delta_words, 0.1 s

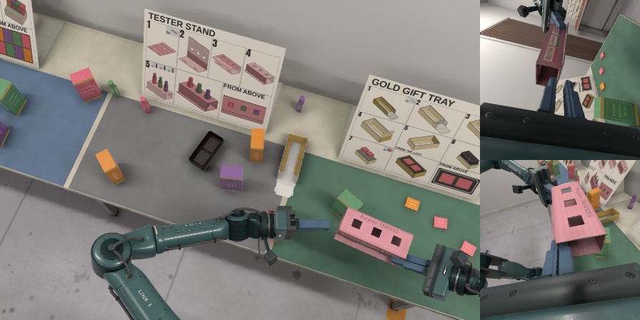R 363 1164 190, -82 42 38, 42 -1 91, 1. L 199 1182 273, 100 0 0, 0 100 0, 13. Base. Camera 1445, 0 94 35, 100 0 0

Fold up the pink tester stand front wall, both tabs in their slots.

R right 0 tipaway 0 close 1 L right 0 B504520501
